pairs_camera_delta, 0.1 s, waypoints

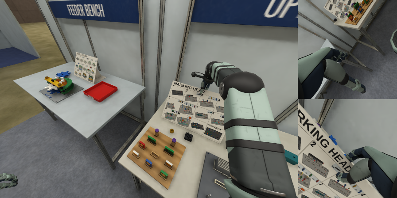R 347 -46 711, -10 86 51, 51 -39 76, 34, tips 13 16 104, 20 62 105, 5 62 105, -8 34 56. L -525 331 364, 0 76 65, -66 49 -57, 81, tips 13 10 103, 18 -89 104, 3 -90 105, -11 -90 102. Base. Head -13 40. Camera 670, 0 -76 -65

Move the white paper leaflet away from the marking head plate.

R: position x=-1 y=+0 z=+0 rotation rx=+0.1 ry=-0.1 rz=-0.6 grip=-11 thumb thumb_x=+0 thumb_y=+5 thumb_z=+0 index index_x=+0 index_y=-6 index_z=+0 middle middle_x=+0 middle_y=-7 middle_z=+0 ring ring_x=+0 ring_y=+0 ring_z=+0 | L: position x=+0 y=+0 z=+0 rotation rx=-0.1 ry=-0.7 rz=-0.5 | base forward=+0 left=+0 turn_left=+0.1
